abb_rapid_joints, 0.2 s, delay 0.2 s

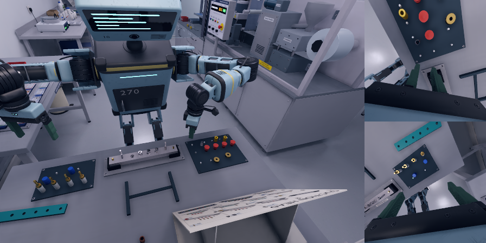R joints 141 78 -94 121 -75 104 -115, 386 -382 212, 1 0 -100, -35 -94 -1, 110. L joints 130 49 -103 125 -84 82 -49, 408 195 106, 0 -1 -100, 83 -55 0, 28. Torso joints 408. Base. Camera 947 -57 657, -73 27 -63, 30 95 6
T_ROB_R: MoveAbsJ [140.6,77.9,-94.0,121.2,-75.3,103.6,-114.6], vmax, fine, tool0;
T_ROB_R: g_MoveTo 110.0;
T_ROB_L: MoveAbsJ [129.9,48.7,-102.9,124.8,-84.0,82.4,-48.7], vmax, fine, tool0;
T_ROB_L: g_MoveTo 28.2;
Set_torso [408.2];
Set_base [0.0,0.0,0.0];

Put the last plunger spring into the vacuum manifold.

T_ROB_R: MoveAbsJ [140.6,77.9,-94.1,121.1,-75.4,103.6,-114.7], vmax, fine, tool0;
T_ROB_L: MoveAbsJ [125.6,59.0,-105.7,126.2,-90.6,80.9,-62.8], vmax, fine, tool0;
